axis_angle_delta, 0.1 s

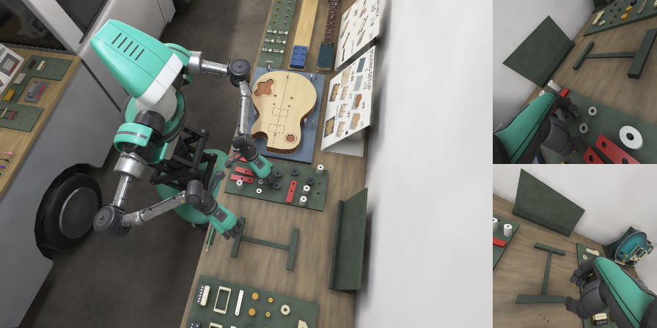R 453 -417 206, -1 1 -100, 91 -42 -1, 28, tips 15 25 124, 21 68 125, 4 69 125, -12 69 122, -27 71 109. L 505 -161 45, -1 0 -100, -87 50 1, 34, tips 15 -22 124, 24 -71 125, 6 -71 125, -10 -41 66, -22 -39 60. Base. Camera 656 -664 1303, -16 40 -90, 97 22 -8

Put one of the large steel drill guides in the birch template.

right position: 0.0 0.0 0.0; gripper: 2.8; thumb: 0.0 0.0 0.1; index: -0.1 0.0 0.0; middle: 0.0 0.0 0.0; ring: 0.0 0.1 0.0; little: 0.0 0.1 0.0
left position: 0.0 0.1 -1.9; rotation: -0.51 -0.52 0.68 0.1; gripper: 3.4; thumb: 0.0 0.0 0.0; index: 0.0 0.0 0.0; middle: 0.0 0.0 0.0; ring: 0.0 0.0 0.0; little: 0.0 0.0 0.0
base: 0.0 0.0 0.0
